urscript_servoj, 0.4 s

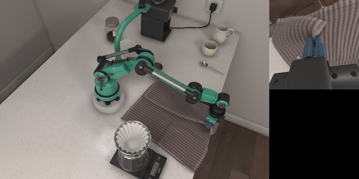R joints -6 56 112 0 89 19, 452 51 62, 1 1 -100, -22 -98 -1, 4. Camera 366 -446 841, -27 53 -80, 89 46 0
servoj([-0.1092, 0.9831, 1.9510, 0.0076, 1.5561, 0.3308])
rq_move(242)

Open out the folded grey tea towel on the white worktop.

servoj([-0.1230, 0.9595, 1.9143, 0.0022, 1.5444, 0.3447])
rq_move(255)
